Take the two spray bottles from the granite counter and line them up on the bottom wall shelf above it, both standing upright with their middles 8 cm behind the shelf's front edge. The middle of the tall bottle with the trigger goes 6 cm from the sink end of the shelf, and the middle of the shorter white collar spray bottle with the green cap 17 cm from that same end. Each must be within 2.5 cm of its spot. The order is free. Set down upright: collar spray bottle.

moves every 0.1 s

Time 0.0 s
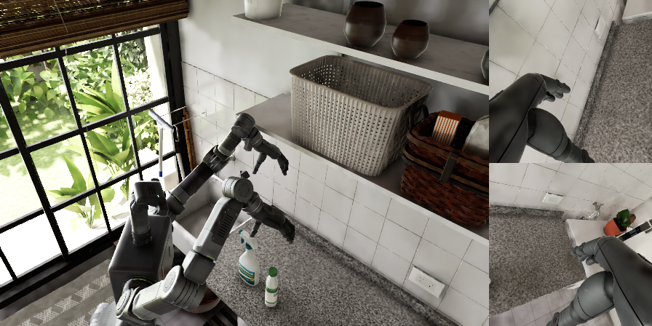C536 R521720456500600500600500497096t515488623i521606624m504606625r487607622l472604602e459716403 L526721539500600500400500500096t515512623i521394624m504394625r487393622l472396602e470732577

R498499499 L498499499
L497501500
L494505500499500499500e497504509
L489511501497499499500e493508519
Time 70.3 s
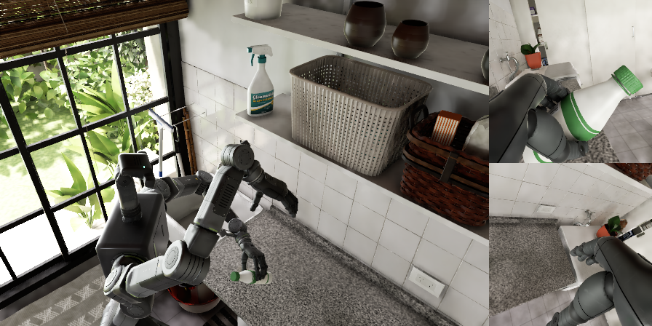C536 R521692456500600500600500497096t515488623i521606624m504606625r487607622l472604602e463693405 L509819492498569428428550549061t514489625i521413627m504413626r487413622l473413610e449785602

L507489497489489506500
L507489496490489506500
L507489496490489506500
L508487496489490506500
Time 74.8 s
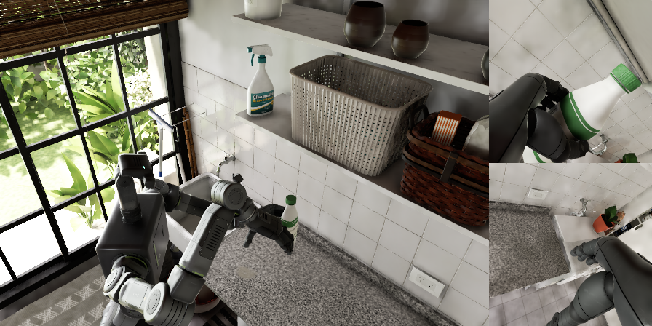C536 R516704430500600501600500497096t515488623i521606624m504606625r487607622l472604602e455703380 L540731485586505448449498414061t515489625i520413627m504413626r487413622l473412610e483784545

R496504488 L498449508500495499500e512474478
R497502492 L496450510500496499500e508479474
R497501495 L495450511500496500500e507478473
R498500498 L494450511500497499500
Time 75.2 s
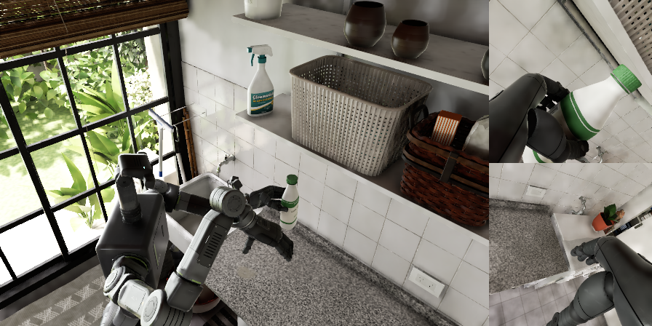C536 R515705426500600501600500497096t515488623i521606624m504606625r487607622l472604602e453705377 L539712488588505453453499412061t515489624i520412628m504413626r487413622l473412610e487774536

L494451512499497499500e510461495
L494451514500497498500
L493449516500496498500
L491451516500496497500
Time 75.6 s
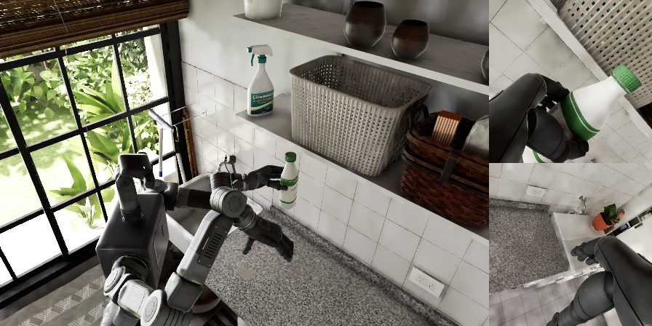C536 R515705426500600500600500497096t515488623i521606624m504606625r487607622l472604602e453705377 L537693493590504457457500410061t515489624i520412628m504413626r487413622l473412610e490759534

L488452517500496497500
L487453518501494497500e501461503
L486453519501492497500
L485455521501489497500
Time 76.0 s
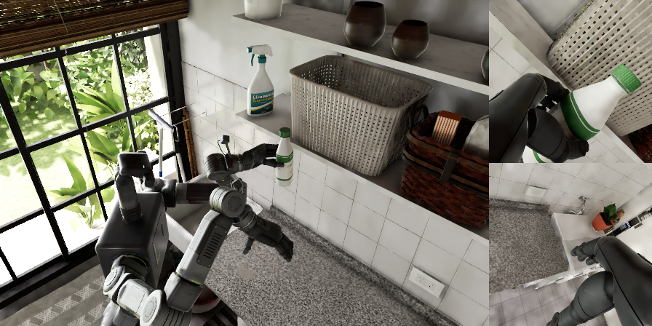C536 R515705426500600501600500497096t515488623i521606624m504606625r487607622l472604602e453704376 L533674500594501465465502406061t515489624i520412628m504413626r487413622l473412610e491743534

L484459523501487497500
L484462523500485498500e494469492
L484467523499484498500e493478482
L484473521499483499500e493486475
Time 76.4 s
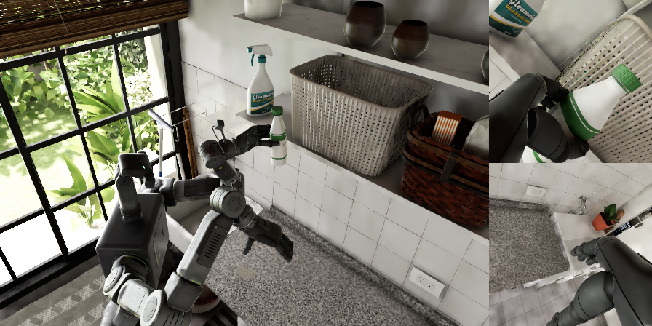C536 R515705426500600500600500497096t515488623i521606624m504606625r487607622l472604602e453705377 L527661510599498485485503401061t515489624i520412628m504413626r487413622l473412610e489731531

L484476521499483499500e493488477
L485479520499483499500e493488481
L486482521499483500500e493488485
L487483522499482501500e493487489
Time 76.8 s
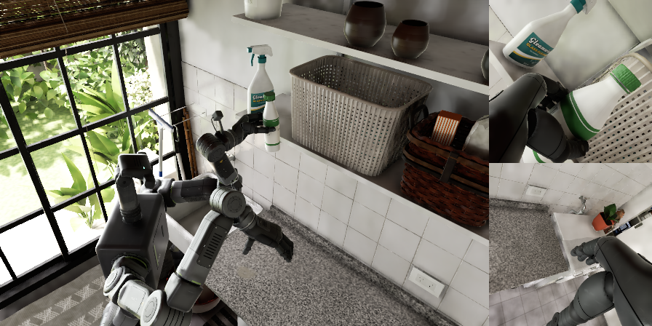C536 R515705426500600501600500497096t515488623i521606624m504606625r487607622l472604602e453705377 L522653519600499509509502400061t515489624i520412628m504413626r487413622l473412610e486726523

L488485524499483501500e494487493
L490487524499483502500
L492488525499483502500e496488500
L493489526499483503500
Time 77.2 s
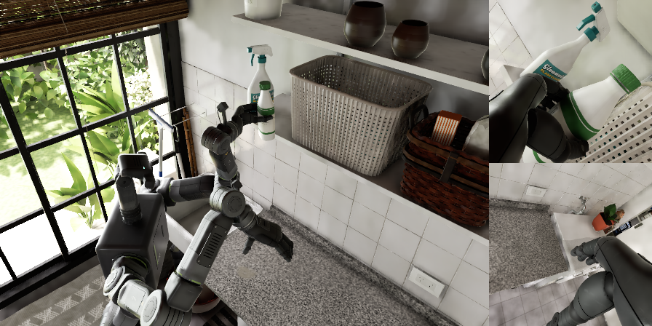C536 R515705426500600500600500497096t515488623i521606624m504606625r487607622l472604602e453705377 L518649529595502532532501405061t515489624i520412628m504413626r487413622l473412610e484720522

L494490526499484503500t500470494i501506500
L496492526499485503500e497491506
L497493524500487503500
L497495521500489503500
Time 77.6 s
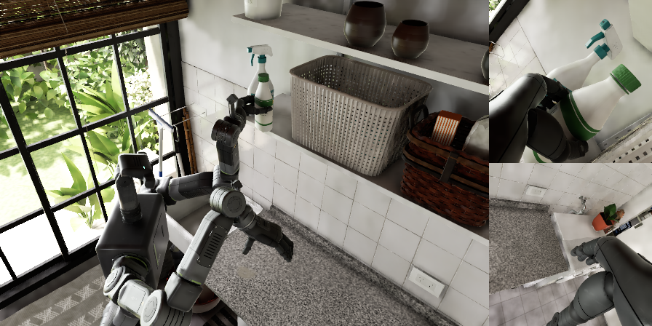C536 R515705426500600500600500497096t515488623i521606624m504606625r487607622l472604602e453705377 L517646539586507550550502413061t514489624i521413628m504413626r487413622l473412610e483716524

L497497517500491502500
L497498513500493501500
L497499510500495500500
hold
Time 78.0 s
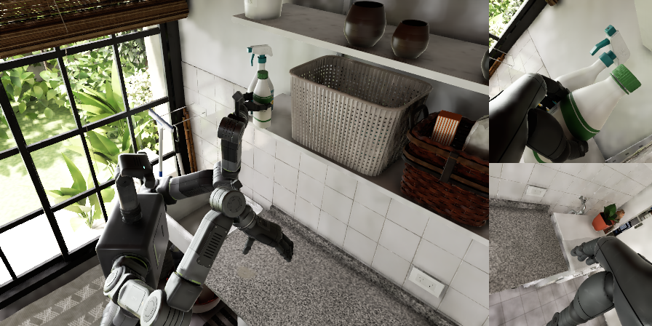C536 R515705426500600500600500497096t515488623i521606624m504606625r487607622l472604602e453705377 L516646544581508558557503418061t514489624i521413628m504413626r487413622l473412610e482715526

hold
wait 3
R498498502 L498498503
R497497503 L497499504
hold
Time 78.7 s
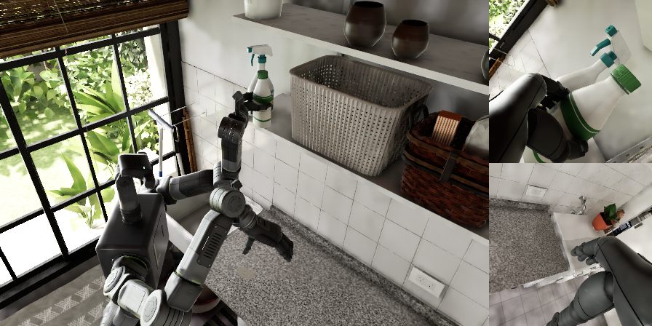C536 R515705426500600501600500497096t515488623i521606624m504606625r487607622l472604602e453705377 L516646544581508557557503418061t514489624i521413628m504413626r487413622l473412610e483715527

hold
hold
hold
L501498503
L504498505t502470494i500506500
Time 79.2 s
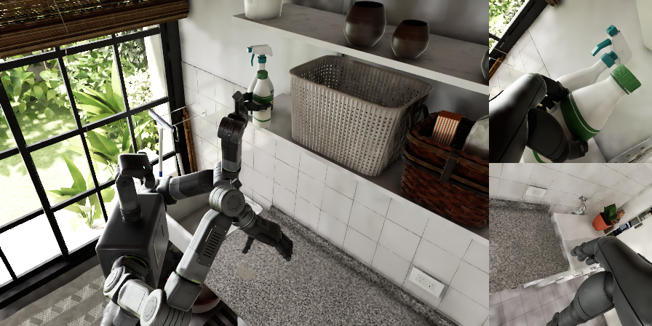C536 R515705426500600501600500497096t515488623i521606624m504606625r487607622l472604602e453705377 L516646545581508557557503418061t514489624i521413628m504413626r487413622l473412610e483716527

L507498508e500498507
L509498510
L512499512e500496513
L515500513e500496515
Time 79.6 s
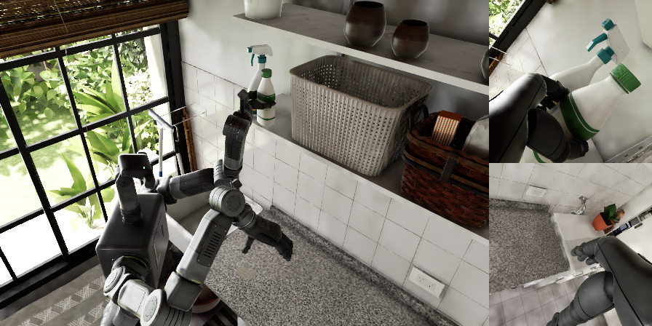C536 R515705426500600501600500497096t515488623i521606624m504606625r487607622l472604602e453705377 L520646548581508558558503418061t514489624i520413627m504413626r487413622l473412610e483715530

L517500514
L518499514
L518500514
L516502514
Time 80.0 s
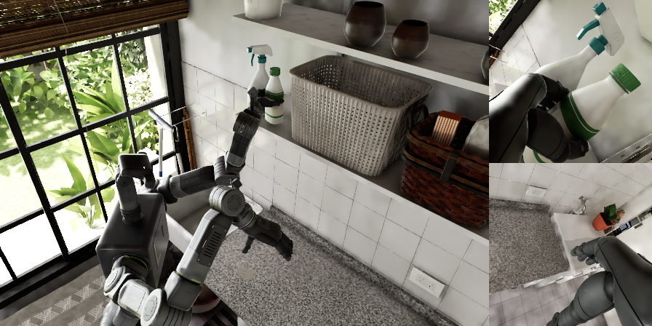C536 R515705426500600500600500497096t515488623i521606624m504606625r487607622l472604602e453705377 L528647553581508558558503418061t514489624i520413627m504413626r487413622l473412610e483714533

L514503514
L512503512
L509503510
L506504507
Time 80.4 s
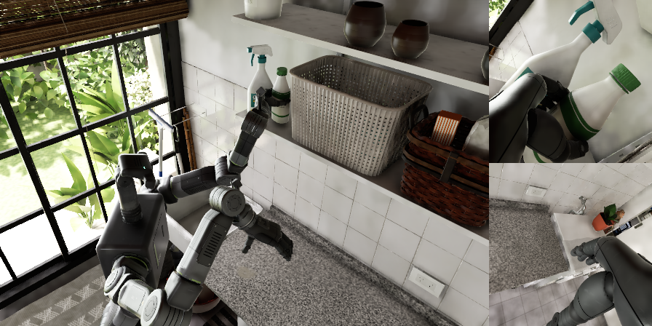C536 R515705426500600500600500497096t515488623i521606624m504606625r487607622l472604602e453705377 L534649558581508558557503418061t514489624i520413627m504413626r487413622l473412610e484716535

L503504505
L502503503
L500501502
hold
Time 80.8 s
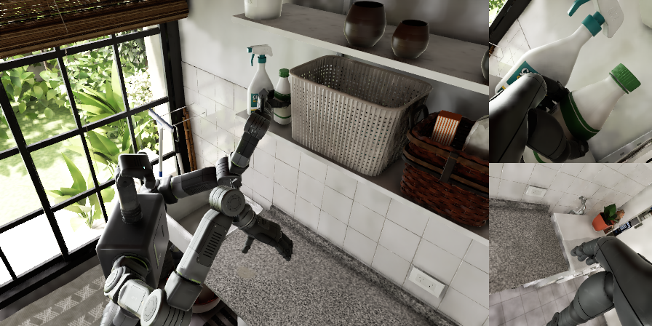C536 R515705426500600500600500497096t515488623i521606624m504606625r487607622l472604602e453705377 L536651559581508557557503418061t514489624i520413627m504413626r487413622l473412610e485718536

hold
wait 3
L498499501
L498500501
L498501501
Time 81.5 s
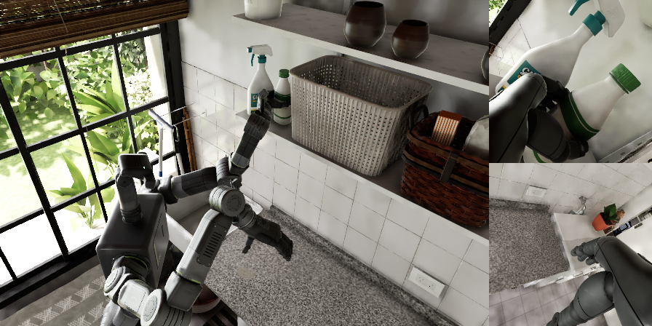C536 R515705426500600500600500497096t515488623i521606624m504606625r487607622l472604602e453705377 L536651559581508557557503418061t514489624i520413627m504413626r487413622l473412610e485718536

L498502502
L498502502
hold
L498500501t503470494m501520495
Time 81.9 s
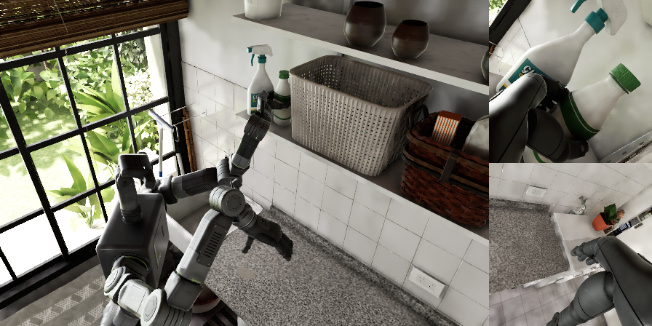C536 R515705426500600500600500497096t515488623i521606624m504606625r487607622l472604602e453705377 L536652559581508557557503418061t514489624i520413627m504413626r487413622l473412610e485719536

L498500501
L498500501
hold
L498500500
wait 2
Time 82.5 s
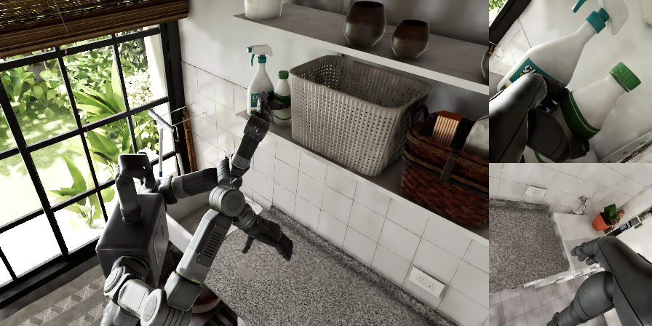C536 R515705426500600500600500497096t515488623i521606624m504606625r487607622l472604602e453705377 L535653559581508558557503418061t516489625i521413627m504414625r487414622l473412610e486720536

L499498501
hold
L498498501
Lt500470494
hold
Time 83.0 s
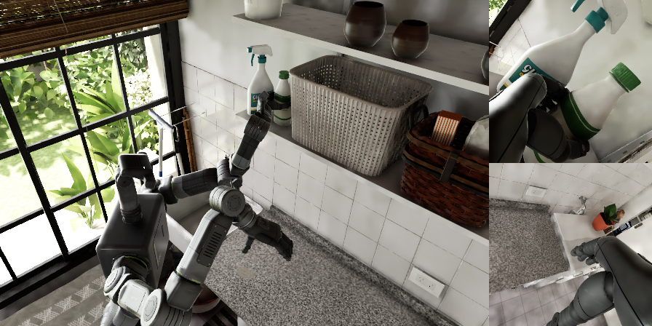C536 R515705426500600500600500497096t515488623i521606624m504606625r487607622l472604602e453705377 L536653559581508557557503418061t516489625i520413627m504414625r487414622l473412610e486720536

hold
L497499501
L497500501
hold
hold
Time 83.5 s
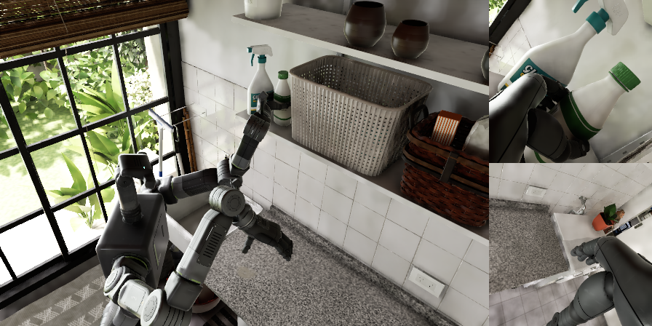C536 R515705426500600500600500497096t515488623i521606624m504606625r487607622l472604602e453705377 L535653559581508557557503418061t516489625i521413627m504414625r487414622l473412610e486720536

L498498501
hold
Lt499470494
hold
hold
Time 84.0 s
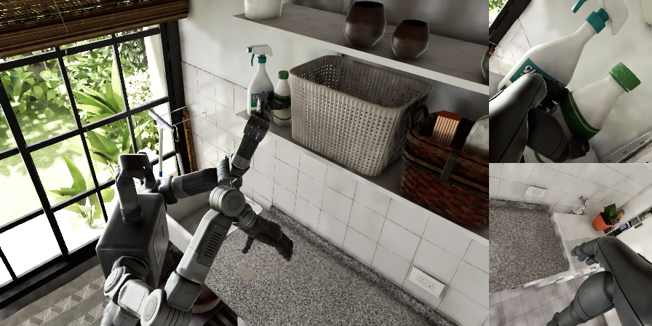C536 R515705426500600500600500497096t515488623i521606624m504606625r487607622l472604602e453705377 L535653558581508557557503418061t516489624i520413627m504414625r487414622l473412610e486720536

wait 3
Lt499471494m501515497
L498499501t499486499i500502501m501509499r500502500l500499500
Lt501500500i500499500m500501500r500499500l500499500
Lt501501500m500499500
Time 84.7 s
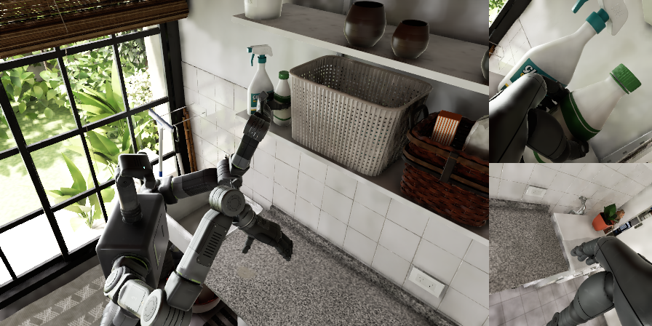C536 R515705426500600500600500497096t515488623i521606624m504606625r487607622l472604602e453705377 L535653558581508557557503418063t515490625i520412628m504413626r487413622l473412609e486720536

Lt501501500i500498500m500498500r500498500l500499500
Lt501501500i500497500m500498500r500498500l500497499
Lt500502500i500497501m500497500r500497500l500496499
L499500502t500513500i500490499m500492500r500491500l499492497
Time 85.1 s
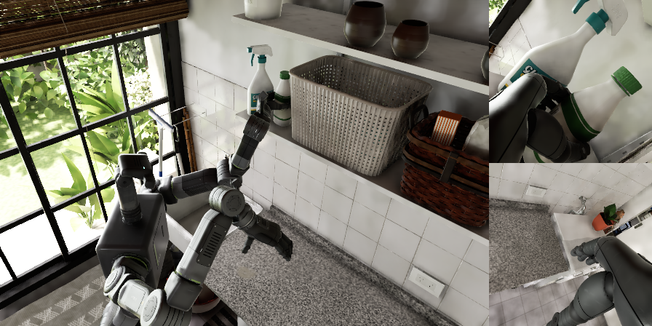C536 R515705426500600501600500497096t515488623i521606624m504606625r487607622l472604602e453705377 L535652558581508557557503418068t515493624i520409628m504410626r487411622l473409609e486720536

Li500488498
Lt500508500i500490498r501494500
hold
hold
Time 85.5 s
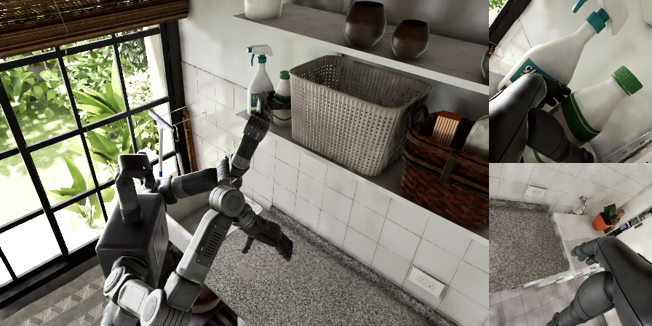C536 R515705426500600501600500497096t515488623i521606624m504606625r487607622l472604602e453705377 L535653558581508557557503418089t515504625i521397625m504403626r488403622l472403606e486720536

Lt500499500i500501501
Li500503501
Li500504501
Li500504500
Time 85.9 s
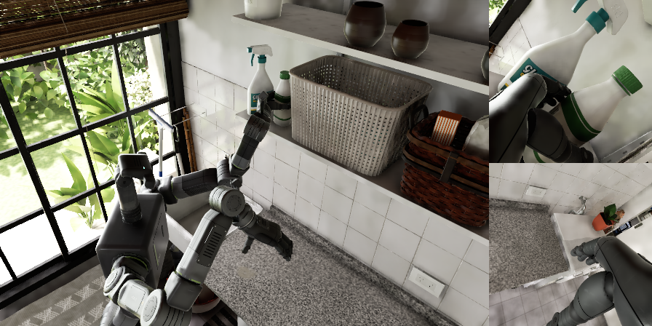C536 R515705426500600501600500497096t515488623i521606624m504606625r487607622l472604602e453705377 L535653558581508557557503418086t515503625i520401626m504403626r488403622l472403606e486720536

L498499501i501501499
L496500500i501499499
L494500499i501497498
L491500496i500496498
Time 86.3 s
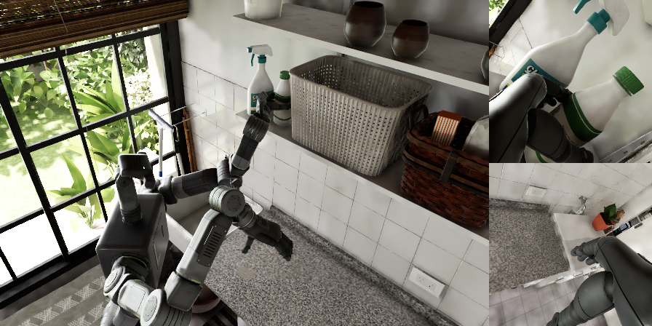C536 R515705426500600500600500497096t515488623i521606624m504606625r487607622l472604602e453705377 L535653558581508557557503418083t515503625i521407628m504403626r488403622l472403606e486720536

L488499493i500496498
L484499490i500495498
L480500489i500495498
L477499488i500495498
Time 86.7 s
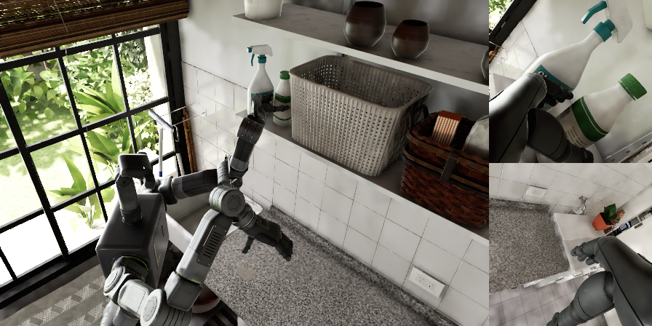C536 R515705426500600500600500497096t515488623i521606624m504606625r487607622l472604602e453705377 L529653554581508557557503418083t515503625i521407628m504403626r488403622l472403606e486721534

L476498487i500496498
L474498486i500496498e499501486
L472499485i500496498e499504480
L472500484499500501500i500496498e498506475
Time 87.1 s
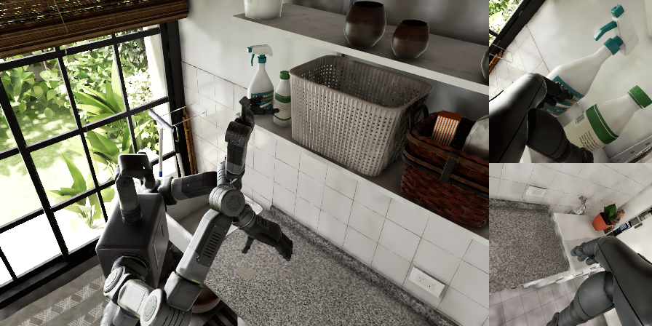C536 R515705426500600500600500497096t515488623i521606624m504606625r487607622l472604602e453705377 L519653548582508557557503418083t515503625i521407628m504403626r488403622l472403606e486722530

L472500482t500506500i500491498m500494500r500494500l500495498e497504474
L472499482t500509499i501487497m500490500r500490500l500493496e495502475
L473498483r500492500e494501477
L475498486t500504499e494501479
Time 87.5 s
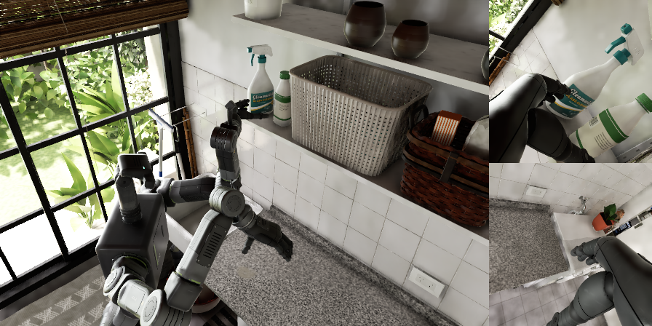C536 R515705426500600501600500497096t515488623i521606624m504606625r487607622l472604602e453705377 L509653540582509557557503418096t515510624i521396625m504395626r488394622l473399604e484723520

L478498487
L482500490e495501485
L485500494
L491499498
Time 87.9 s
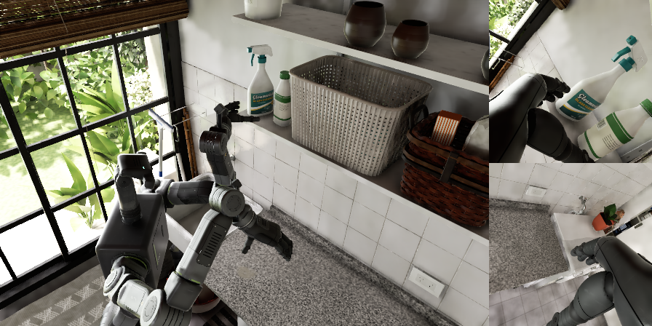C536 R515705426500600501600500497096t515488623i521606624m504606625r487607622l472604602e454705377 L502653535582509557557503418096t515512623i521394624m504393626r488393622l473399604e482723514

hold
hold
hold
hold
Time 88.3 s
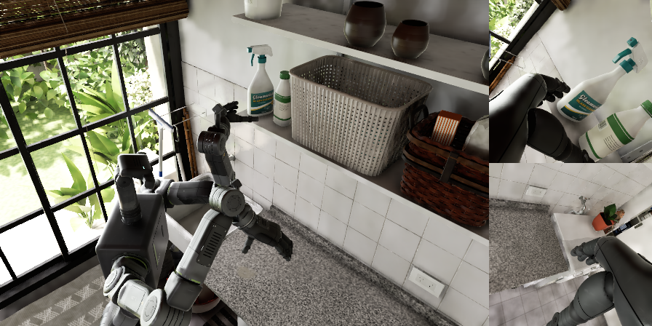C536 R515705426500600501600500497096t515488623i521606624m504606625r487607622l472604602e454705377 L501653535581509557557503418096t515512623i521394624m504393626r488393622l473399604e482723513

hold
hold
hold
hold
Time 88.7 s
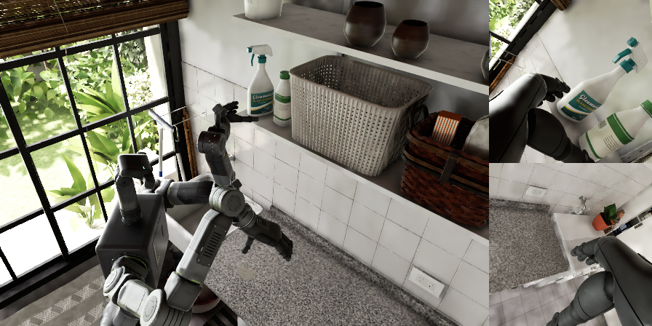C536 R515705426500600501600500497096t515488623i521606624m504606625r487607622l472604602e453705377 L501653535581509557557503418096t515512623i521394624m504393626r488393622l473399604e482723513

hold
hold
hold
hold
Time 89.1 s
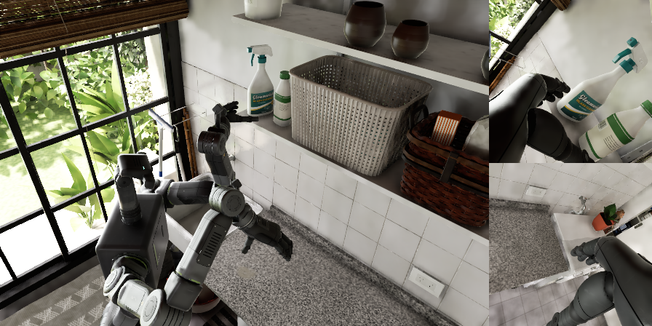C536 R515705426500600501600500497096t515488623i521606624m504606625r487607622l472604602e453705377 L501653535581509557557503418096t515512623i521394624m504393626r488393622l473399604e482723513

done
